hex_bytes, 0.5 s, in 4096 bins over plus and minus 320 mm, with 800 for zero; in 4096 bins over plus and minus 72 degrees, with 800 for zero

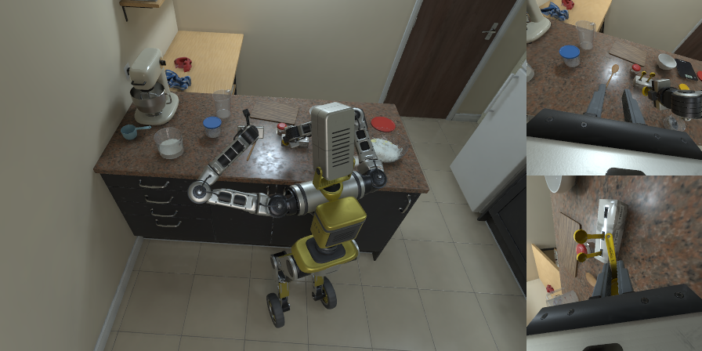R 186 1093 1243, 6 77 64, 35 58 -74, 12. L -24 882 1075, 3 53 85, 100 0 -4, 30. Base. Camera 1213, 2 74 67, 100 -3 0

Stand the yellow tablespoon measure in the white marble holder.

8DA77D80F84B7F9BE5FFF800800800800800800BA1800800800
